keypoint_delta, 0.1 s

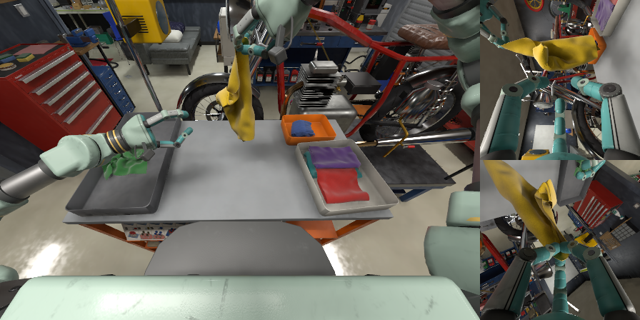R 8 121 411, -55 64 53, -63 -74 24, 1, tips 0 -7 146, 7 3 145, -9 5 146. L -160 292 369, 85 3 52, 27 83 -49, 41, tips 0 29 147, 24 -14 147, -24 -14 147. Base. Head 0 52. Camera 1486, 0 79 61, 100 0 0

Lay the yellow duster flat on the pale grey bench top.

R500500500498497501503503499t500505498i495499497m506496496 L500527499508489488504479489t500500500i500500500m500500500 E500500
